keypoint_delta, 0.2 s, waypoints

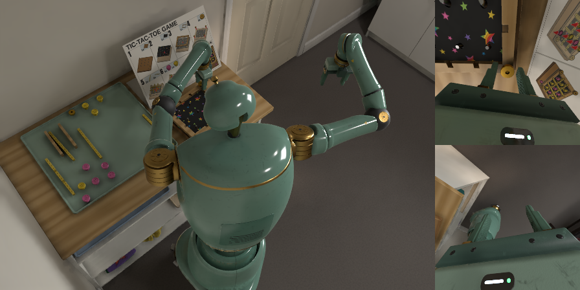R 538 1183 1056, 0 100 0, 100 0 6, 75. L -3 1330 1148, 0 100 1, -54 -1 84, 40. Base. Camera 1386, 5 85 53, 100 -5 0

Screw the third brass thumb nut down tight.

R500500500 L500500501503499495498499503 B500500500
